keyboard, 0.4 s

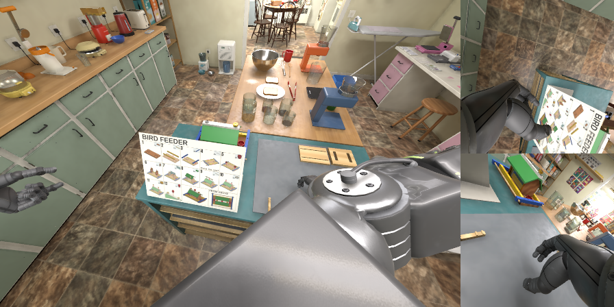R 306 594 268, 0 100 1, -23 -1 97, 40, tips 13 13 105, 20 65 105, 5 66 105, -8 34 55, -18 33 50. L -425 328 180, 60 40 69, 32 -91 25, 25, tips 13 -13 105, 13 -66 106, 6 -37 62, -8 -34 56, -18 -33 50. Base. Head -35 52. Camera 684, 0 79 62, 100 0 0

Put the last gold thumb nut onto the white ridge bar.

R> d17 f20 s41 q1
